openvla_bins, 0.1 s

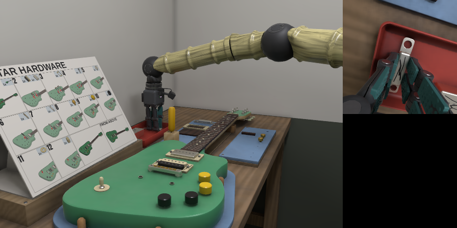R -67 45 1332, 1 97 24, -43 22 -87, 18. Base. Camera 379, 0 -97 -24

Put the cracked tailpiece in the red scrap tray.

128 128 128 128 128 128 75 128 128 128
